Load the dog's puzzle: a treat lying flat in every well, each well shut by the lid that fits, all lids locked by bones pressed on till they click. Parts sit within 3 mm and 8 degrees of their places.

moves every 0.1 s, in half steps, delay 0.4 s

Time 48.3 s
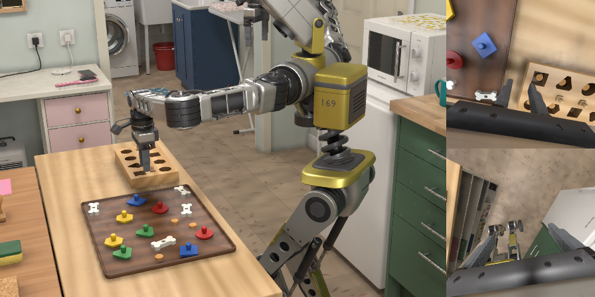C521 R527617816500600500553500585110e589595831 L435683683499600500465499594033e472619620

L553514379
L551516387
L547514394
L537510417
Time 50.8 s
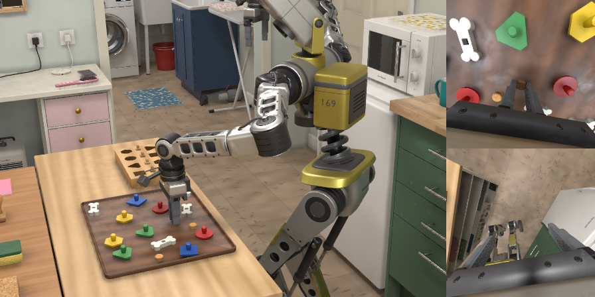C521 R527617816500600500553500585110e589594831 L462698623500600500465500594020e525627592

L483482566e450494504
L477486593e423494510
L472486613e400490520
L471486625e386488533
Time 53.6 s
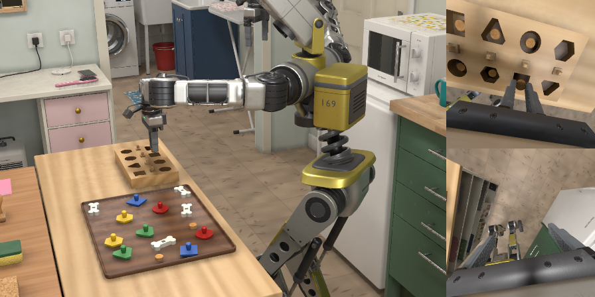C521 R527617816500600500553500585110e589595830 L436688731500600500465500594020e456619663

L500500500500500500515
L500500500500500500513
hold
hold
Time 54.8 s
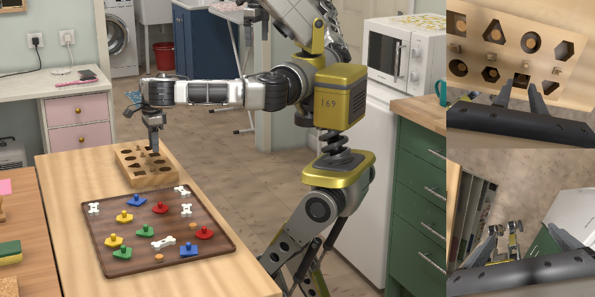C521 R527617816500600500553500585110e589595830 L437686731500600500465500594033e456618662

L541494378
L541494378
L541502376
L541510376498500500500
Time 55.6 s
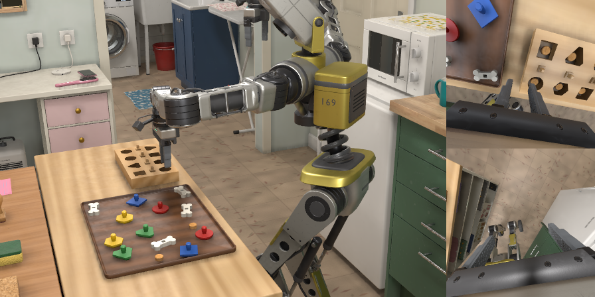C521 R527617816500600500553500585110e590594831 L452684686500600501465499594033e474618618

L541510378
L541514378
L540514380
L536512388e610506499
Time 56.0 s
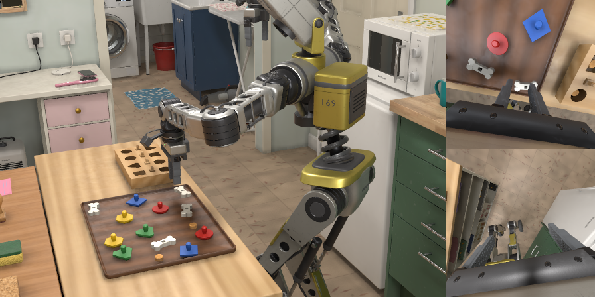C521 R527617816500600500553500585110e589595831 L460686660499600500465500594033e499624599

L532512405
L524510428
L514506454
L505502479
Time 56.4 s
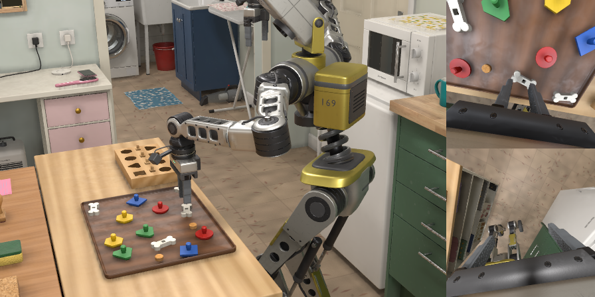C521 R527617816500600500553500585110e589594831 L469689633500600500465500594033e529627592

hold
hold
hold
L500520502
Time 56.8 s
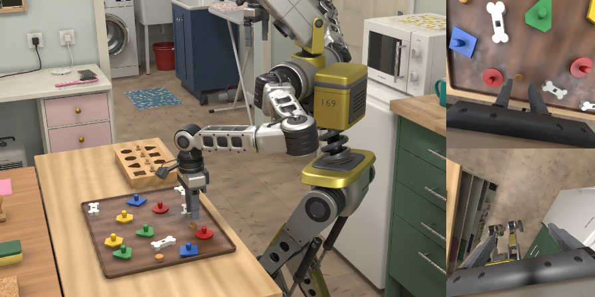C521 R527617816500600500553500585110e589594831 L475691617500600500465500594033e543627593

L498538501
L498536501e492510500
L498524501
L500512500
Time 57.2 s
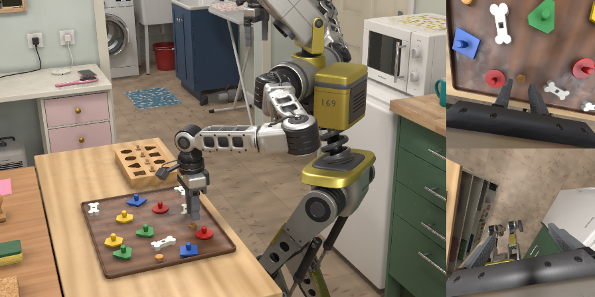C521 R527617816500600500553500585110e589594831 L475691616500600500465500594033e543627593

hold
hold
hold
L500500500500500500483
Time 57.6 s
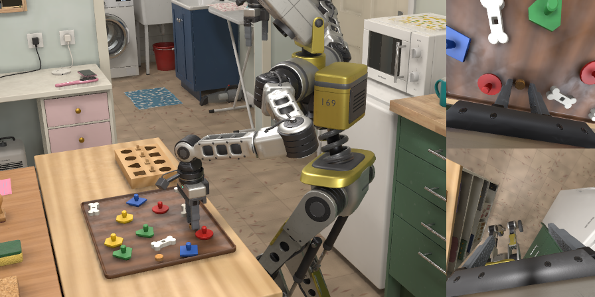C521 R527617816500600500553500585110e589594831 L475698617500600500465500594033e541628593

hold
hold
hold
L500484500
L500454500
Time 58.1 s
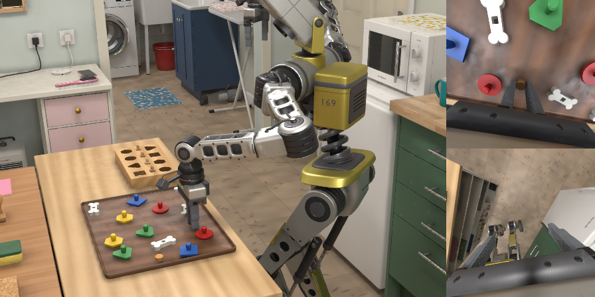C521 R527617816500600500553500585110e589594831 L475698617500600500465500594020e541628593

L495446513e496494499
L489466536e474502498
L478482564e450502494
L469488589e421500495
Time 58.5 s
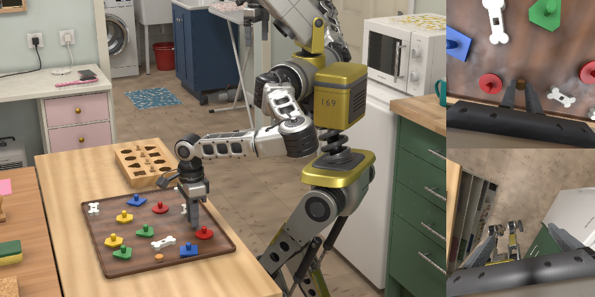C521 R527617816500600500553500585110e589594831 L475697617500600500465500594020e542628593

L463488608e395502500
L458488617
L457490621
L458490626
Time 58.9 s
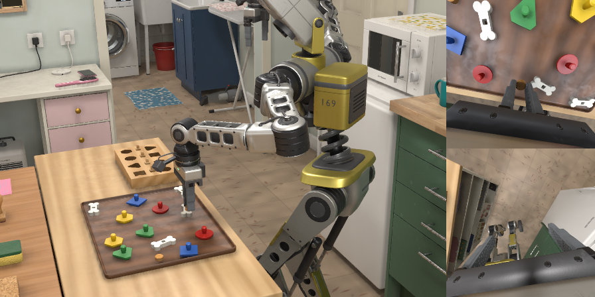C521 R527617816500600500553500585110e589594831 L471688627500600500465500594020e537627593

L458490626
L459492624
L457490623
L457484623
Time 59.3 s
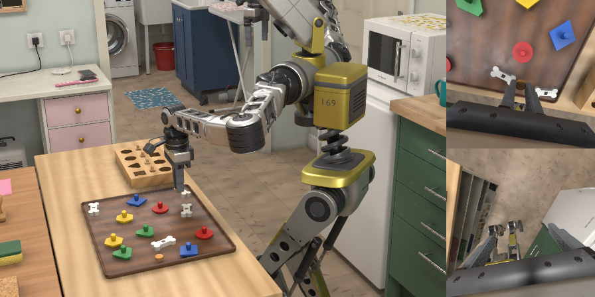C521 R527617816500600500553500585110e589594831 L462686652500600499465501594020e510625595

L458486626502500500500e405476606
L458494626e418478611
L457500623e433480617
L457504623e445492620
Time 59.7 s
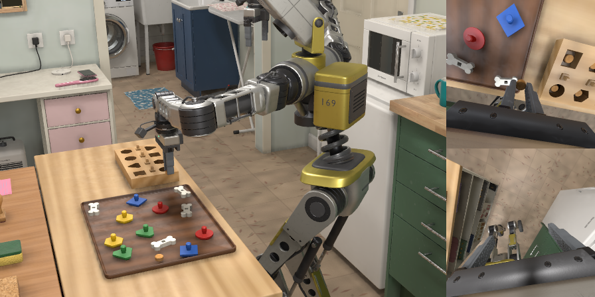C521 R527617816500600500553500585110e589594831 L453684679500600499465501594020e481620610

L457502623e457498621
L459506624
L458508619
L459508613
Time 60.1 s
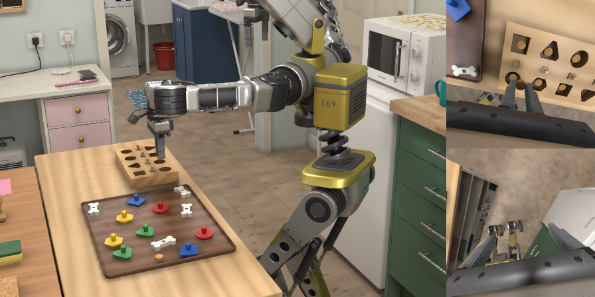C521 R527617816500600500553500585110e589595830 L444683707500600499465501594020e463616635

L465506596
L473506574
L482502545
L492502516
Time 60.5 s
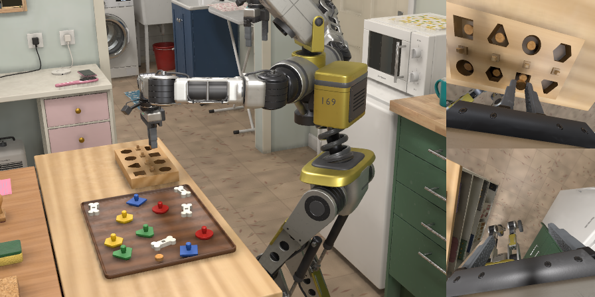C521 R527617816500600500553500585110e590594831 L435684733501600499465501594020e456616662

L496500501
hold
hold
hold
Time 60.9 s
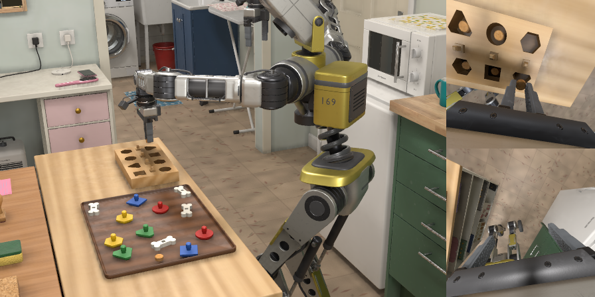C521 R527617816500600500553500585110e590594831 L430685748500600500465500594020e457619681

L500518500
L502536500
L502536500
L502524500
hold
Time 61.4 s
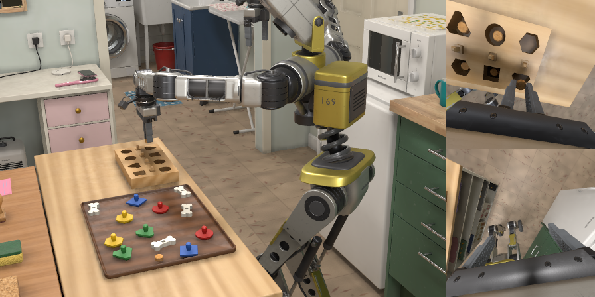C521 R527617816500600500553500585110e590594831 L430685747500600500465500594020e457619681

hold
L500500500
hold
L500500500500500500515
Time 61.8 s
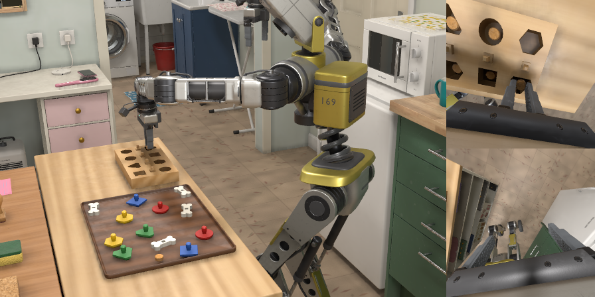C521 R527617816500600500553500585110e590594831 L430691747500600500465500594020e457622682

L500500500500500500513
hold
hold
L500496500
L500472500
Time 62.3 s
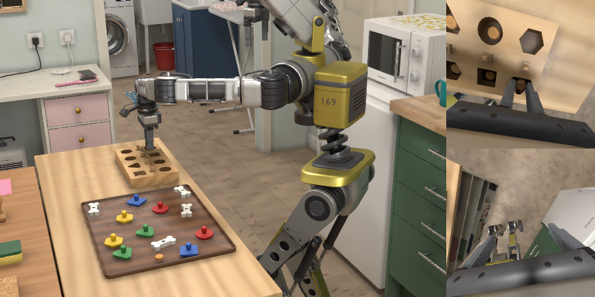C521 R527617816500600500553500585110e590594831 L430691747500600500465500594035e457622682

L500450500
L500460500
L500486500
hold
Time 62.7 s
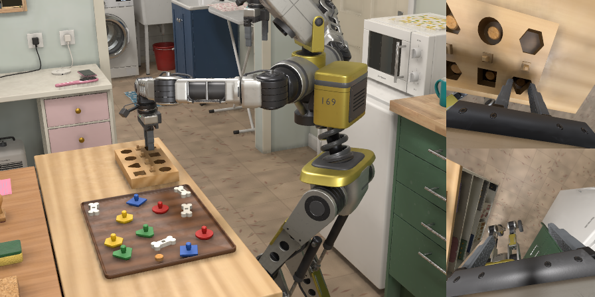C521 R527617816500600500553500585110e590594831 L430691747500600500465500594033e457622682

hold
L506500483500500500467
L513502466
L517504449
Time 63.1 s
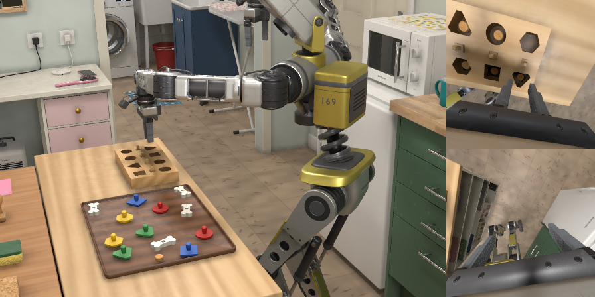C521 R527617816500600500553500585110e590594831 L430684747500600500465500594033e457619681

L521506439
L518508445
L514508460
L507506479
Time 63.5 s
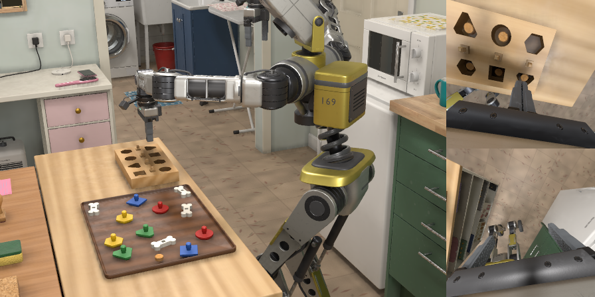C521 R527617816500600500553500585110e590594831 L432684744500600500465500594000e456618677

hold
hold
L500500500
L500502500
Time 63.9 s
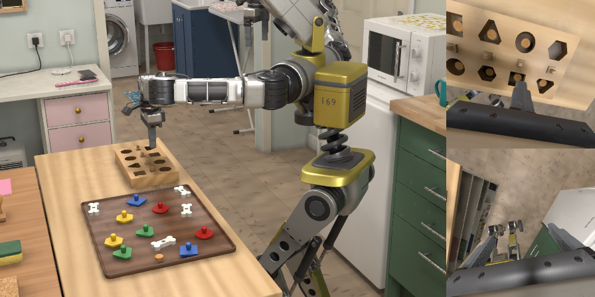C521 R527617816500600500553500585110e590594831 L436686733500600500465499594000e456618664

L500518500
L500534500
L500538500
L500530502
L500520500
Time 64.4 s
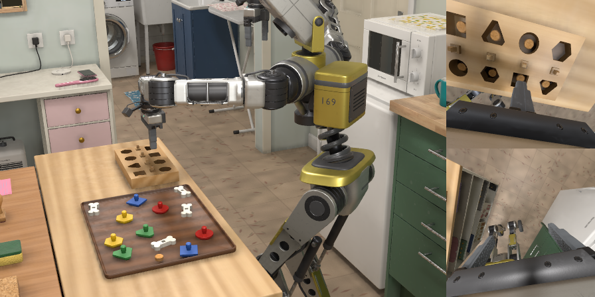C521 R527617816500600500553500585110e590594831 L436686732500600500465500594000e456618663

L500512500
hold
L502506499
L503506497
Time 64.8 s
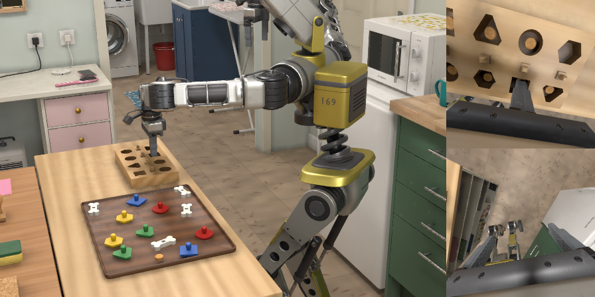C521 R527617816500600500553500585110e590594831 L436693732500600500465500594000e456621665

L505506497
hold
L503502497
L503488497
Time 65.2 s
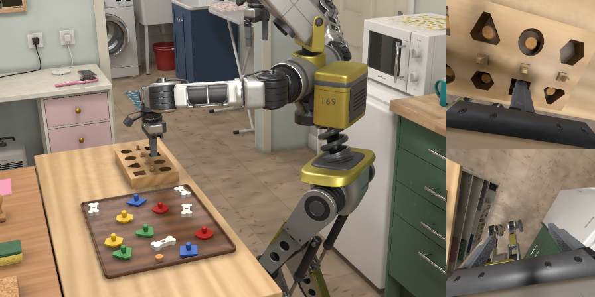C521 R527617816500600500553500585110e590594831 L436694732500600500465500594000e456622665

L500470498
L500456502
L503456503
L519468507
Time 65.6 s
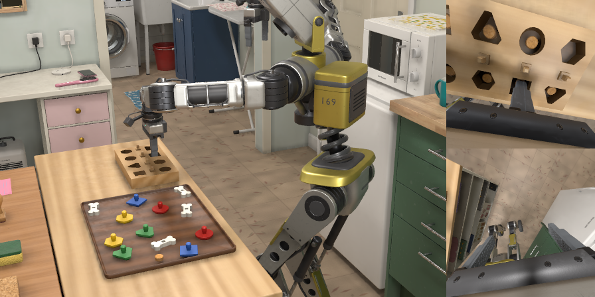C521 R527617816500600500553500585110e590594831 L436694731500600500465500594000e456622664

L531482510
L523492508
hold
L501500502
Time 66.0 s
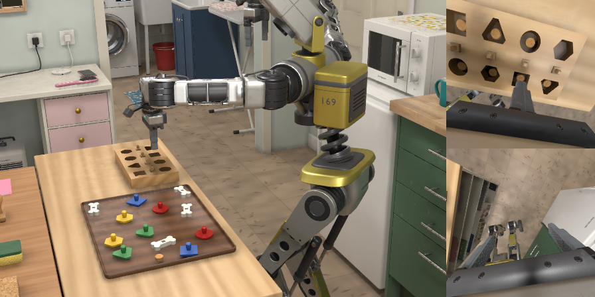C521 R527617816500600500553500585110e590594831 L437685732500600500465500594000e456618663

hold
hold
hold
L502500474500500500533
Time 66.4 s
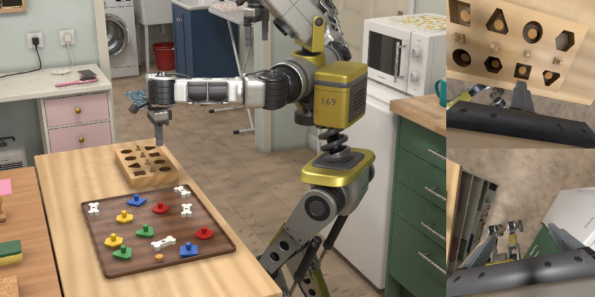C521 R527617816500600500553500585110e590594831 L441684733500600500465500594000e456617663

L506498444e504490450
L505498413498500501500
L509498391497500503500
L511498375499500504500
L513498367499500504500
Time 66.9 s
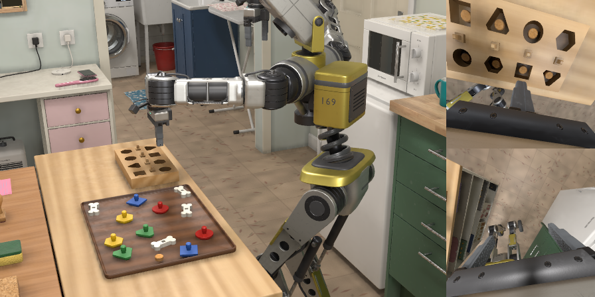C521 R527617816500600500553500585110e590594831 L441684731500600500465500594009e456617661

L513500365497500503500
L511500365497500503500
L511500365497500503500
L511502365497500503500
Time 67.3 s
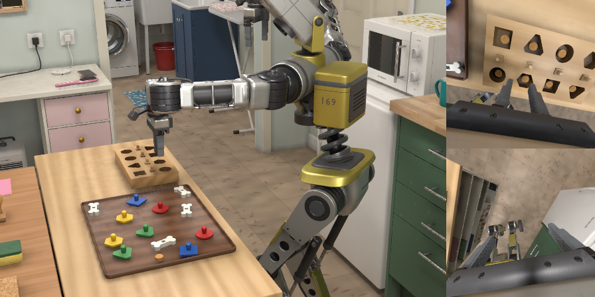C521 R527617816500600500553500585110e590594831 L443683712498600499465500594033e461616640

L511502365497500503500
L513504365
L513506365497498503500e614520442
L511506365e613524454
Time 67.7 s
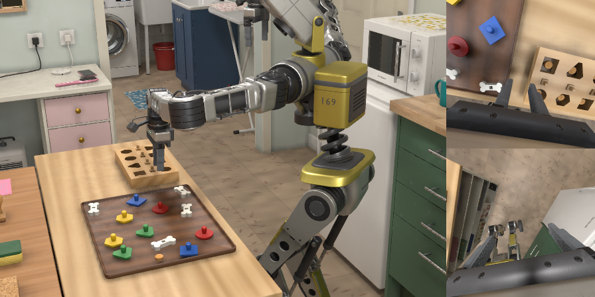C521 R527617816500600500553500585110e590594831 L446683679494600498465500594033e477619614

L511508365497500503500e607522467
L511510365497500505500e600514478
L511510365e590508486
L513510365497500503500e574508494
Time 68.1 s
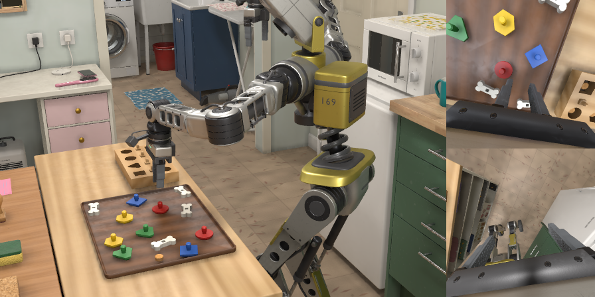C521 R527617816500600500553500585110e590594831 L448684653492600497465500594033e501623598

L513510365497500503500
L511510367497500503500
L509512372497500505500e531506501
L511512383e522508501
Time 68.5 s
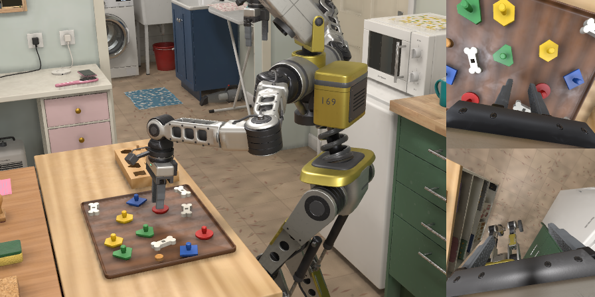C521 R527617816500600500553500585110e590594831 L451686620489599496465500594033e523626593

L509510407e512504501
L504506433498500501500e504502501
L501502465e500506502
L500500490500500502500e502502500
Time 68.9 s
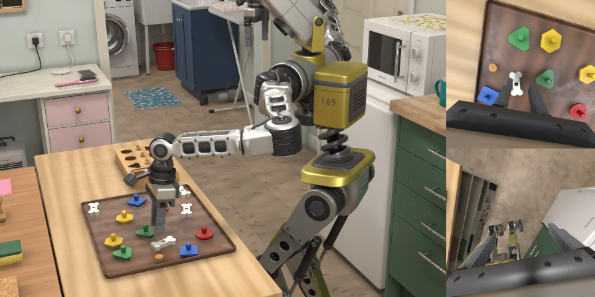C521 R527617816500600500553500585110e590594831 L454688591486599494464500593033e533627592

hold
hold
hold
hold
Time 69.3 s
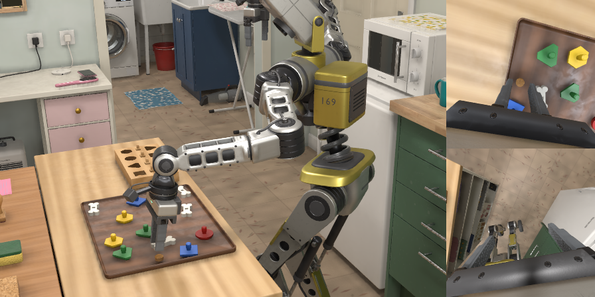C521 R527617816500600500553500585110e590594831 L455690576485599494464500593033e534628593

L500522502
L497542503
L498540501
L500526500
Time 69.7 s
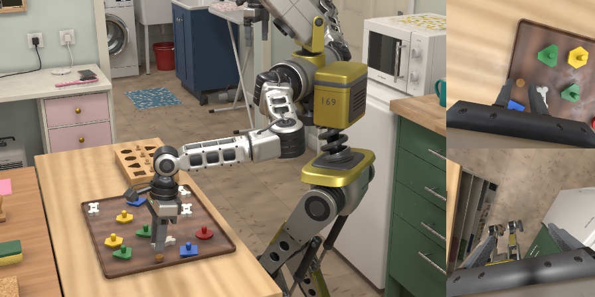C521 R527617816500600500553500585110e590594831 L455690576484598494465500594033e535628593

L500512500
hold
hold
hold
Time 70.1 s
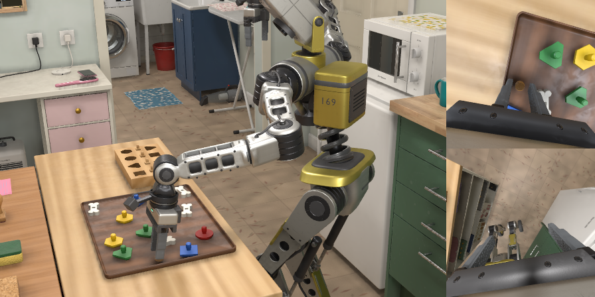C521 R527617816500600500553500585110e590594831 L455696576484599494465500594033e534629593

L500500500500500500483
hold
hold
hold
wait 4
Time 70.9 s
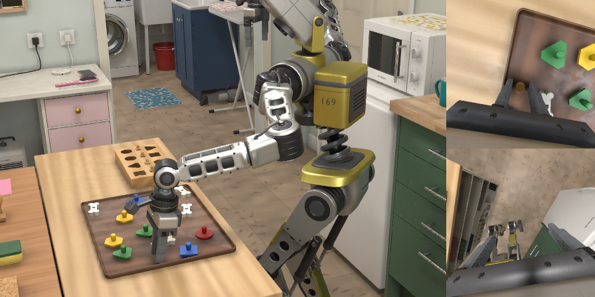C521 R527617816500600500553500585110e590594831 L455698576484598494465500594033e533630593

L500482500
L500454500e506494500
L499448514e506494500
L491466537
L481484565
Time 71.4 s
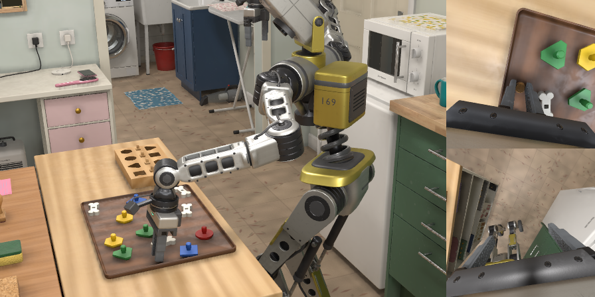C521 R527617816500600500553500585110e590594831 L455698576484598494465500594020e533630593

L473490592
L470490612e465498499
L467490624e454502501
L464492627e437494503
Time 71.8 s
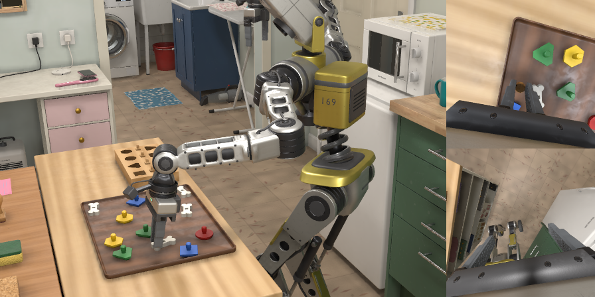C521 R527617816500600500553500585110e590594831 L454689580484598494465500594020e534628592

L463492629e426490506
L465492629e418492513
L466492628e408488520
L464492627e400484530
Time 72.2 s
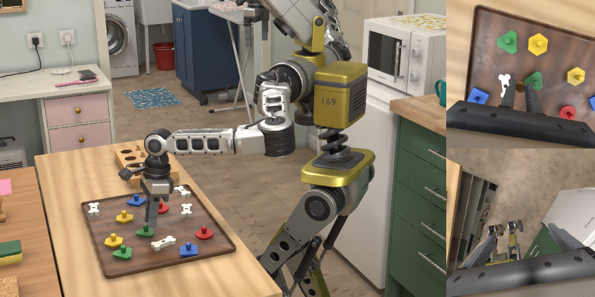C521 R527617816500600500553500585110e590594831 L449687599484598493465501593020e527627592

L465494629
L465494629
L466498628
L464494627
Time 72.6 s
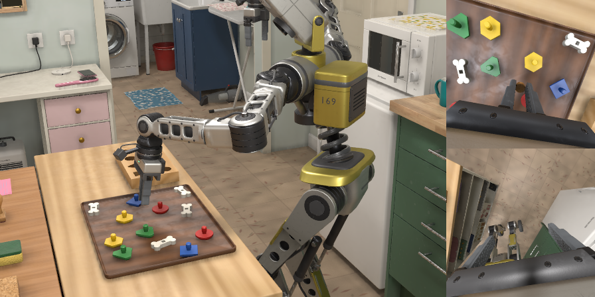C521 R527617816500600500553500585110e590594831 L441685627484598493465501594020e509624595

L464488627
L465488629e416474596
L465496629
L463500629
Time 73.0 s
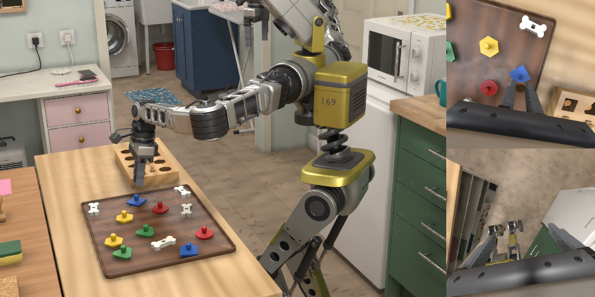C521 R527617816500600500553500585110e590594831 L433684656484599493465501594020e485620607

L465506629500502500500
L463506629
L466508628
L467506624
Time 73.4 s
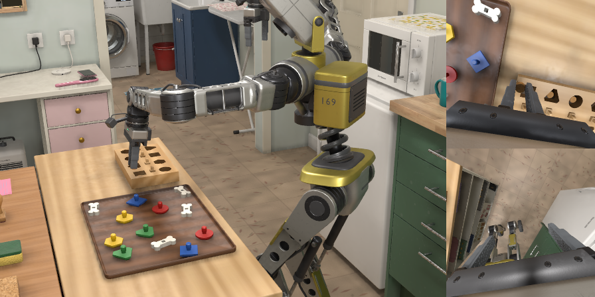C521 R527617816500600500553500585110e590594831 L425682684484599493464501593020e466616628

L466506617
L470504602
L478502579
L486502548
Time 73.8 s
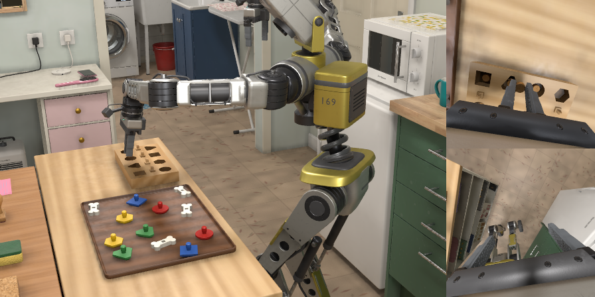C521 R527617816500600500553500585110e590594831 L417684715485599493465501594020e456616655

hold
L496500501
hold
hold
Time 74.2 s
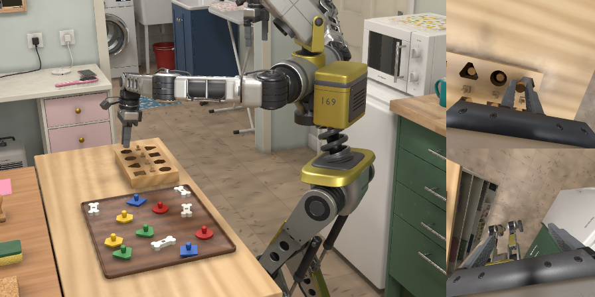C521 R527617816500600500553500585110e590594831 L411685738485599493465501594020e457619681

L500518500
L500534498502500500500
L500534498
L498520500
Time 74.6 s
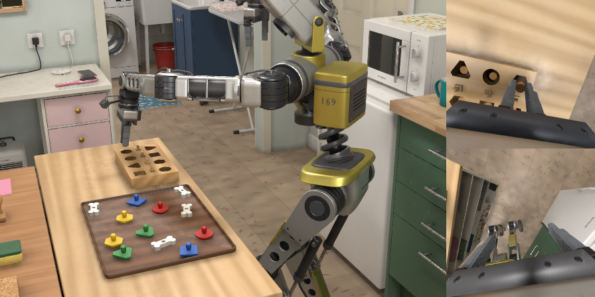C521 R527617816500600500553500585110e590594831 L410685740484598493465501594020e457620684

L500510500
hold
hold
L500500500500500500515
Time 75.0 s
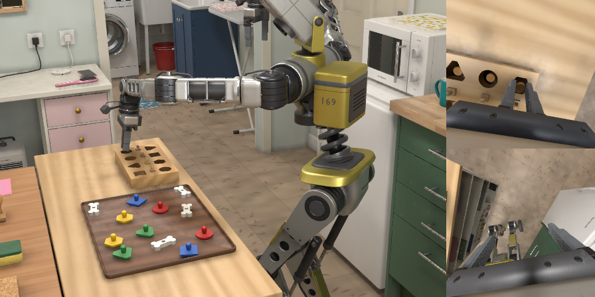C521 R527617816500600500553500585110e590594831 L410690740484599494465500594020e457622683

L500500500500500500513
L500502498
hold
L500496500
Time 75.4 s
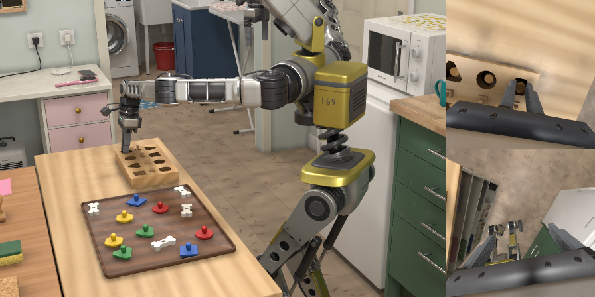C521 R527617816500600500553500585110e590594831 L410691740484598494465500594020e458623684

L500470500
L500446500
L500458500
hold
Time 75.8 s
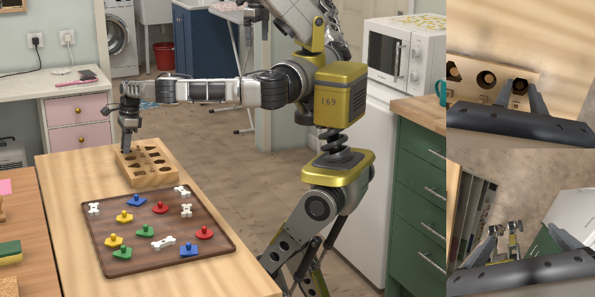C521 R527617816500600500553500585110e590594831 L410691740484598494465500594033e458623684

hold
L505498479500500498496
L512498452
L517498424501500496500
